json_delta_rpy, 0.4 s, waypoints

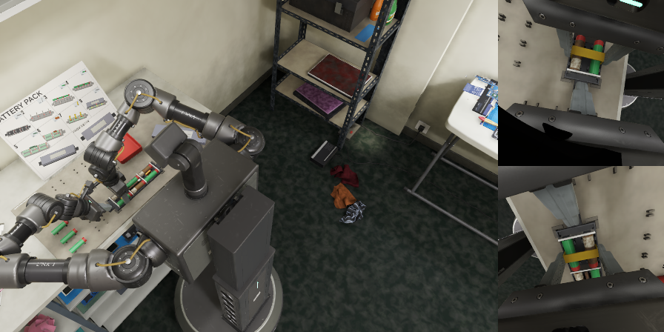R 432 76 893, 0 0 -100, 100 -3 0, 60. L 435 141 889, -2 -54 -84, -100 4 -1, 0. Base. Camera -391 322 2172, 33 -43 -84, -79 -61 0

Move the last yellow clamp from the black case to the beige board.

{"right": {"position": {"x": 0.0, "y": 0.1, "z": 7.9}, "rotation": {"roll": 0.3, "pitch": 0.2, "yaw": 0.2}, "grip": 0.46}, "left": {"position": {"x": 0.0, "y": 0.1, "z": -6.8}, "rotation": {"roll": 0.4, "pitch": 0.3, "yaw": 0.0}}, "base": {"forward": 0.0, "left": 0.0, "turn_left": 0.1}}
